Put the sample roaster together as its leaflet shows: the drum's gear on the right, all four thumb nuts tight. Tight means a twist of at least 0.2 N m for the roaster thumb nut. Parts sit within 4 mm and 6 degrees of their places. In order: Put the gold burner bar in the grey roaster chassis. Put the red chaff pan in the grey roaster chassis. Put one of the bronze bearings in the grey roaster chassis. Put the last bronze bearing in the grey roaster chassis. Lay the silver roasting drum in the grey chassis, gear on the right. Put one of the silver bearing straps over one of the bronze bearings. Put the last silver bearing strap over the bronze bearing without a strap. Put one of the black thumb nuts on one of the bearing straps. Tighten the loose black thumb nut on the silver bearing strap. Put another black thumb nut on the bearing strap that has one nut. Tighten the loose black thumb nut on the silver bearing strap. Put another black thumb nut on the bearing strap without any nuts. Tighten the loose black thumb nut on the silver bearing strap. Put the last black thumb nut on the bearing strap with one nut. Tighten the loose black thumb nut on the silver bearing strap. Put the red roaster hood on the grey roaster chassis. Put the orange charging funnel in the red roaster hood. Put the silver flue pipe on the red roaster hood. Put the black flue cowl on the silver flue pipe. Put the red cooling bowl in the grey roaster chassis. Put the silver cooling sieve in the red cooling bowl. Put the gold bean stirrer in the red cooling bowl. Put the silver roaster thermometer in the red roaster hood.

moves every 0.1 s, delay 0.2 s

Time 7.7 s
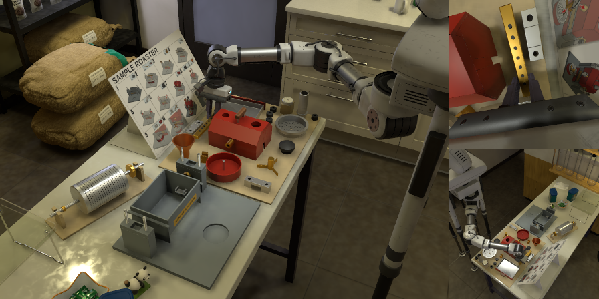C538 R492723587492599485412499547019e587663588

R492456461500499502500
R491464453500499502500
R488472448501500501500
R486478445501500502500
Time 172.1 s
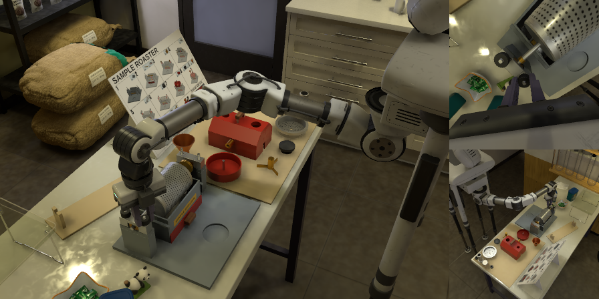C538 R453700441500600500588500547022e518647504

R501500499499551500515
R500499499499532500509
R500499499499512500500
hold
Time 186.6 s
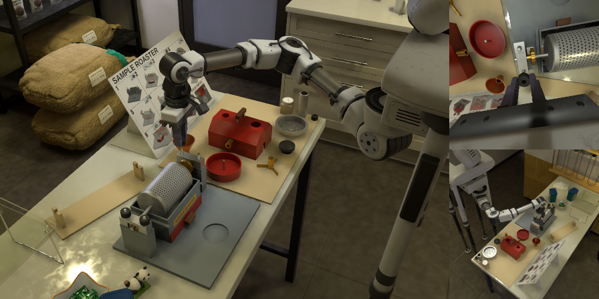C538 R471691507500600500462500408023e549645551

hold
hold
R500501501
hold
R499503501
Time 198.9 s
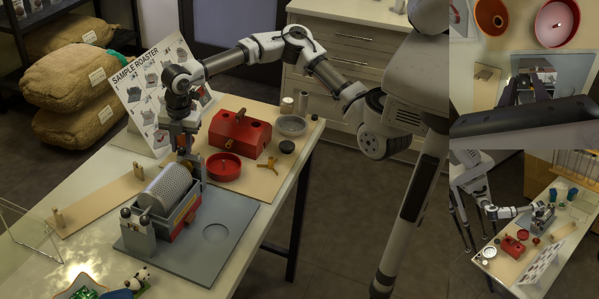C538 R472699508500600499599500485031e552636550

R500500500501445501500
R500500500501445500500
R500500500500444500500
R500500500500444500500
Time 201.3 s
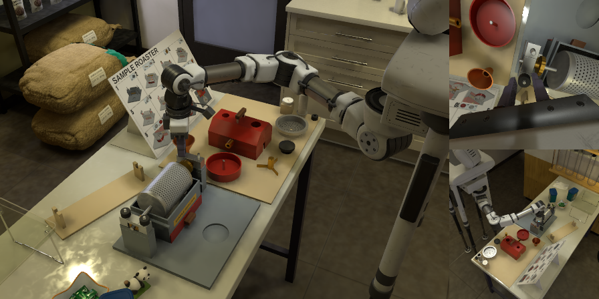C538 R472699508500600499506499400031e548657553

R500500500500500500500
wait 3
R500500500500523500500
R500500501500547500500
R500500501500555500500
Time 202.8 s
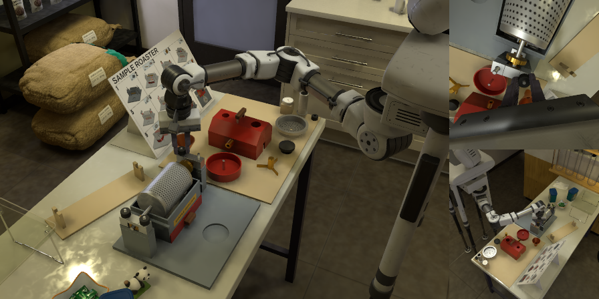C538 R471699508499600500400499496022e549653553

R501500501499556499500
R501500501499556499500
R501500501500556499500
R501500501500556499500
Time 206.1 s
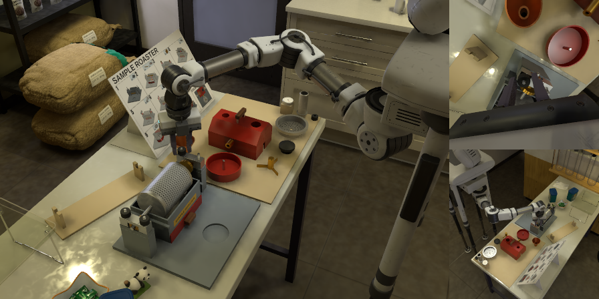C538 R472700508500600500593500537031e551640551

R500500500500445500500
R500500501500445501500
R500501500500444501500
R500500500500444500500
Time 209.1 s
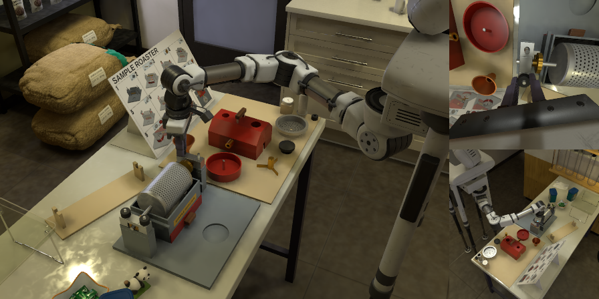C538 R471700508500600499475499403022e548657553

R500500501500556500500
R500500501499556499500
R500500501499556499500
R500500501500556500500e501496500
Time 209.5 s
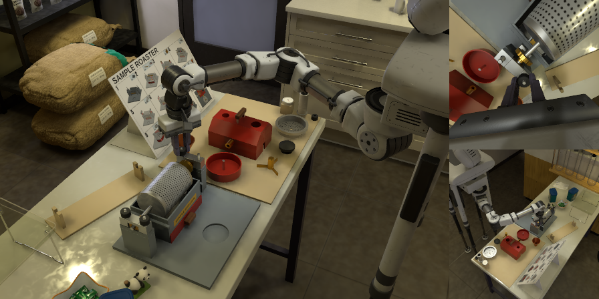C538 R471700508499600500411499455022e549654553

R500500501500556500500
R500500501500556500500
R499499501500556499500
R499499501499556499500
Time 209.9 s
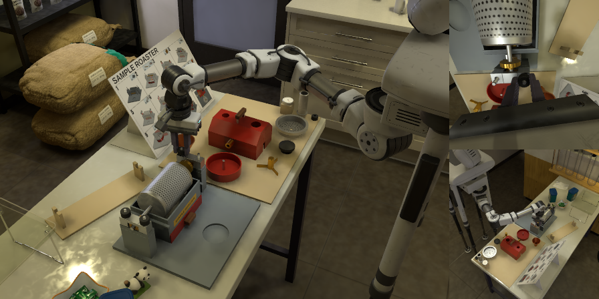C538 R471700508499600500407500537022e550652553

R500499501499556500500
R500499501500556500500
R500500501500556500500
R500500501500556500500
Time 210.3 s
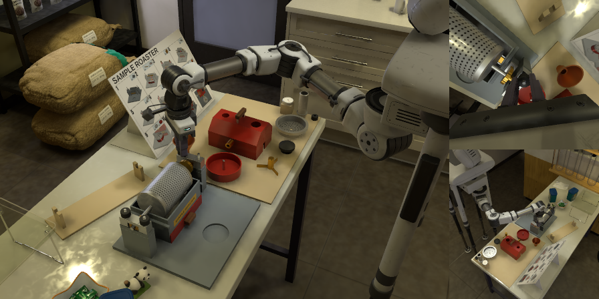C538 R471700508500600500466500594022e550648553

R500500501499556500500e501494499
R500499501499556500500
R500499501499556500500
R500499501499556500500
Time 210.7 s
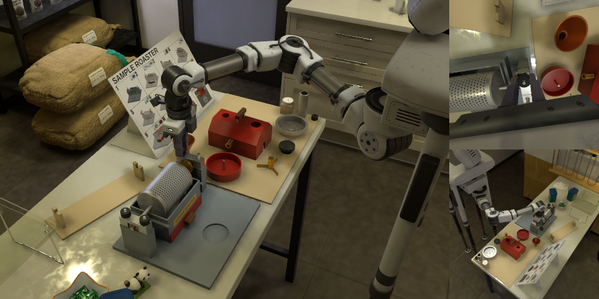C538 R471700508500600500548500588022e551645552

R500499501500556500500
R500499501500556500500
R500499501500556499500
R500499501499556499500
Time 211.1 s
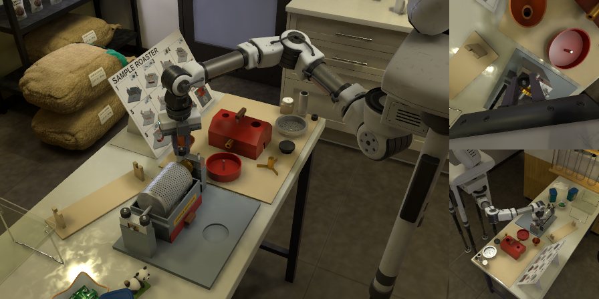C538 R471700508499600500598501522022e551640551

R500499501499552500515e501491497
R500499501500533500509
hold
hold
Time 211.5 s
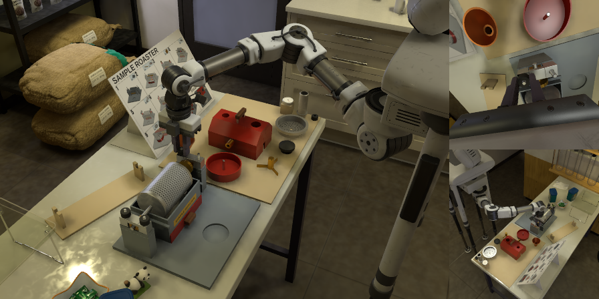C538 R471700508499600500583500444022e552635549

hold
hold
R500501499500496500500
R500500500500476500500
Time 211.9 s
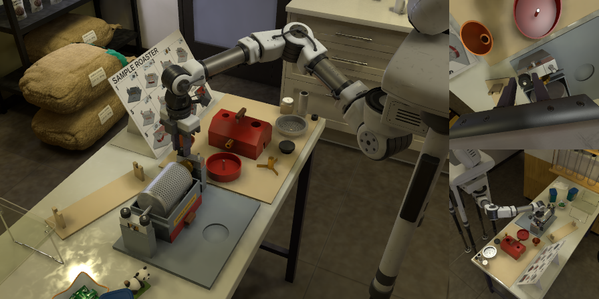C538 R471700508499600500576500435031e552634549

R500500500500454500500
R500500500500444500500
R500500500500443500500
R500500500500443500500
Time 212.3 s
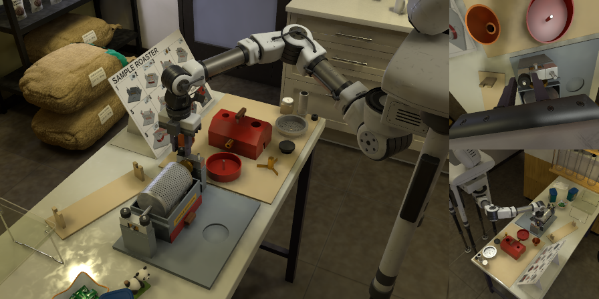C538 R471700508499600499594500466031e552637550

R500500500501442501500
R500500500501442501500
R501500500500443500500
R500500500500443500500
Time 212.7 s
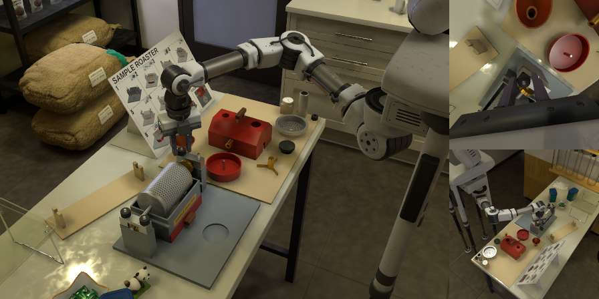C538 R471700508500600499586501550031e551642551

R500500500500442500500
R500500499500442500500
R499499500500442501500
R499500500500442501500
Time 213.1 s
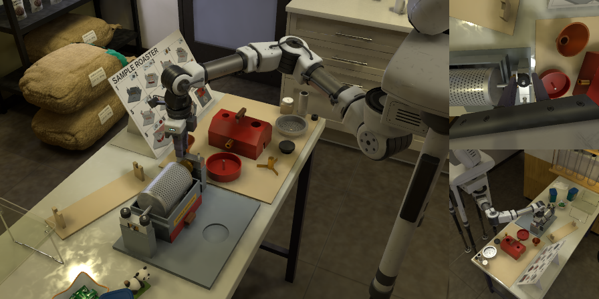C538 R472700508500600499517501599031e550646552

R500500500500443500500
R500500500500443500500
R500501500500442501500
R500500501500442501500
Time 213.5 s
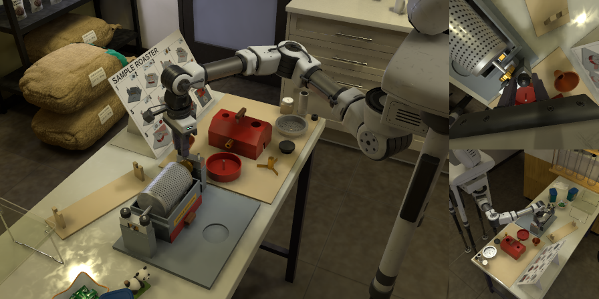C538 R471699508500600499436500576031e550649553

R500499501501447500469
R500500500501467500500
R500501499500488500500
hold
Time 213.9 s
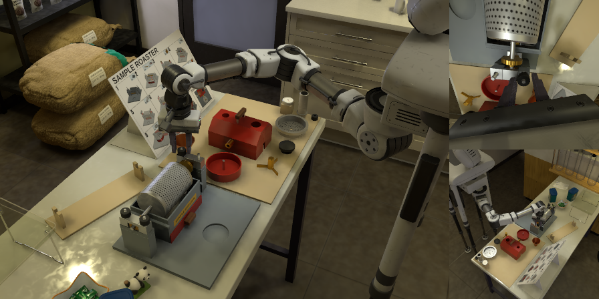C538 R471699508500600500400500502031e549652553

hold
hold
R500500501500504500500e499503500
R500500501500525500500
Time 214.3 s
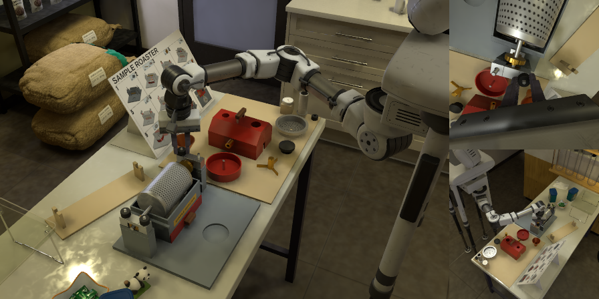C538 R471700508500600500400500491022e549653553

R500500500500547500500
R500500500500557500500
R500500500500558500500
R500500500499558500500
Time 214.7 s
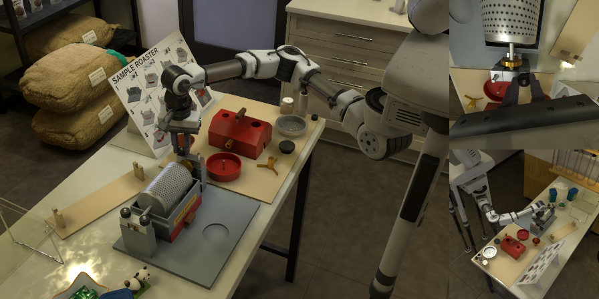C538 R471700508500600500404500528022e549652553

R500500501499558500500
R500500501499559499500
R499500501499559499500
R499500501500559500500e501494499
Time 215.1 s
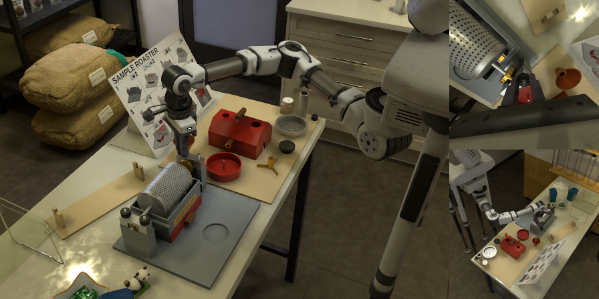C538 R471700508499600500460500592022e550649553

R499500501500559500500
R499500501500558500500
R500500501500558500500
R500500501499559500500
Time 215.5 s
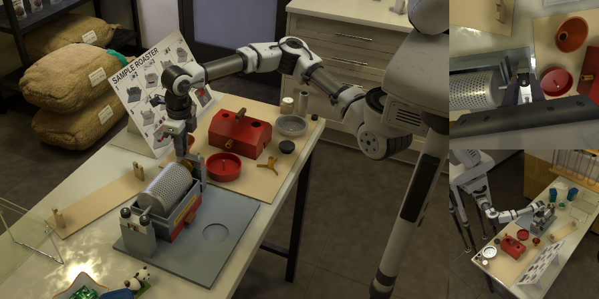C538 R471700508500600500546500589022e550645552

R500500501499557500500
R500499501500545500500
R500499501500533500500
R500499501500528500500
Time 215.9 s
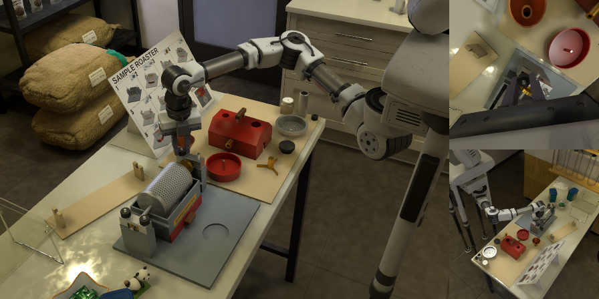C538 R471700508499600499598501522022e551640551

R500499501500526500500
R500499501500517500500
hold
R500499500500503500500
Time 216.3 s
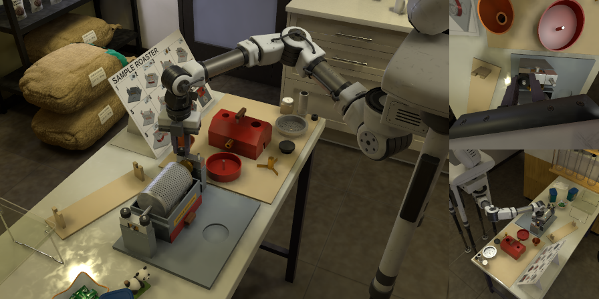C538 R471700508499600500598501479023e552637550

hold
hold
hold
hold
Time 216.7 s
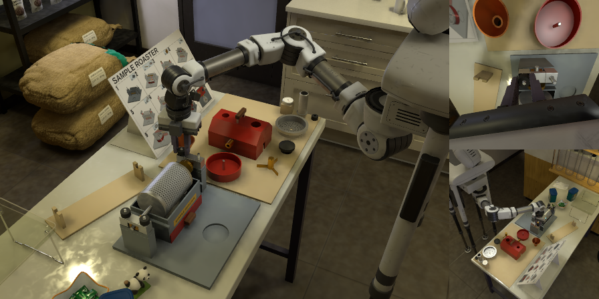C538 R471700508499600500597500474023e552637550

hold
R500498500
hold
hold
R500498500500501500515
R500498500500501500510
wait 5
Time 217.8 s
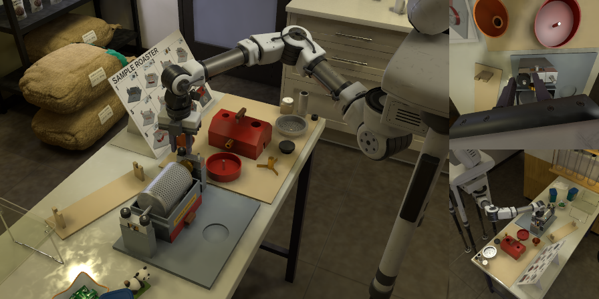C538 R471699508499600500596501473033e552637550

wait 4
R500501500
hold
R500501500
hold
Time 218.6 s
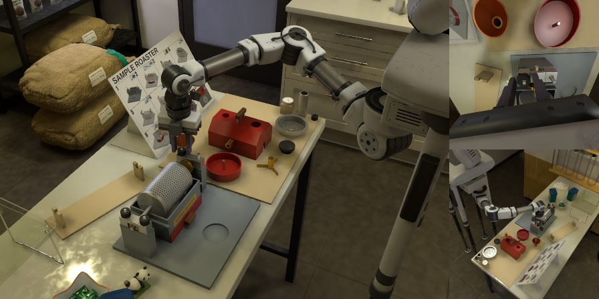C538 R471700508500600500596500473033e552637550

hold
R500493500
R500486500
R503478503500499500500
R509474507500497500500e508500506
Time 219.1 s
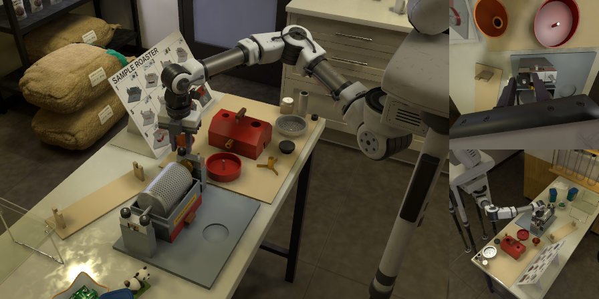C538 R471698508500600500596500473033e552636550

R522479516500492500500e520508518
R535487526500486500505e534506525
R544494534500483500500e545504527
R548499537500482499500
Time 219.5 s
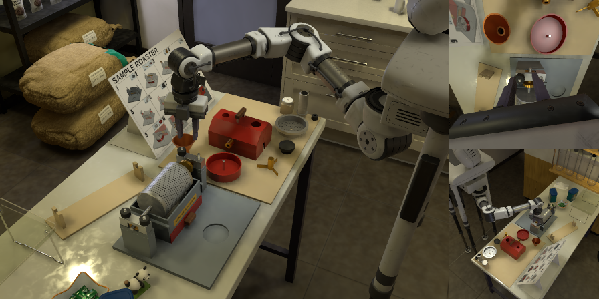C538 R478689513499600500598501482033e557636553

R549502538500482499500
R549503537500481499500
R548504538500481499500
R548505539500481499500
